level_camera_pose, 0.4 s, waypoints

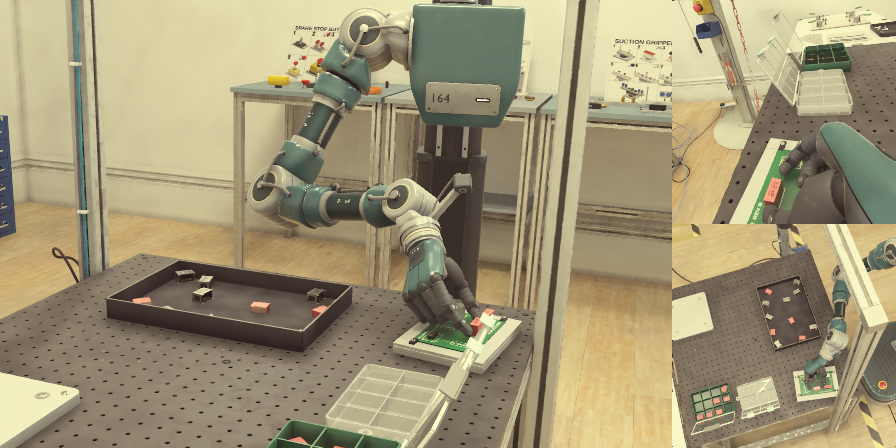R 204 426 1089, 61 71 -35, -49 -2 -87, 21, tips 15 22 124, 15 72 126, 6 44 74, -10 40 66, -21 39 60. Base. Camera 1205, 1 26 97, 100 -3 0
R551606522561571465451498413021t500500500i500500500m500500500r500500500l500500500 B500500500

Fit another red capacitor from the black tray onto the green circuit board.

R551606523561571465451498413021
